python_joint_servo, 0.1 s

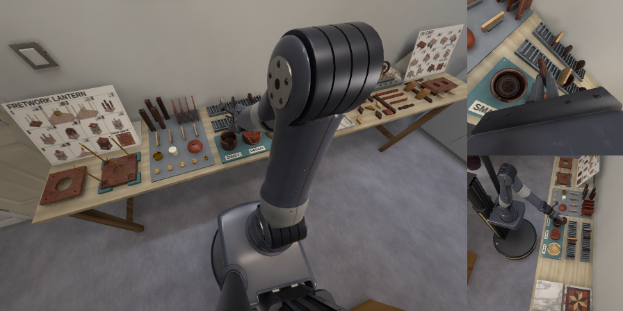R joints -4 21 116 3 -6 -65, 539 32 965, 75 4 -66, 61 -43 67, 8. Torso joints 474. Base. Head -12 57. Camera 9 140 1486, 53 -11 -84, -20 -98 0
arm.servo_j([-0.068, 0.375, 2.020, 0.056, -0.110, -1.141])
arm.gripper.move(0.008)
torso.move(0.474)
base.move(0.000, 0.000, 0.000)
head.move(-0.202, 1.001)

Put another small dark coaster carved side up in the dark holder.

arm.servo_j([-0.096, 0.362, 2.094, 0.072, -0.217, -1.272])
arm.gripper.move(0.000)
